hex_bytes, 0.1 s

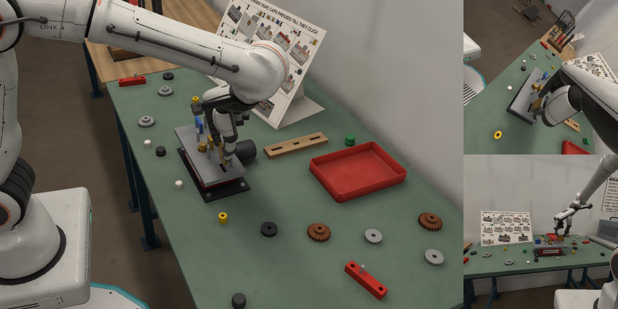R -20 620 781, 2 100 2, -40 -1 91, 18, tips 21 40 176, 21 96 178, 10 64 89, -15 61 79, -31 59 72. Base. Camera 755, 0 64 77, 100 0 0

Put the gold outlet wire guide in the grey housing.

80280183E800800800F9F800800800800800800800800800800800800800800800800800800
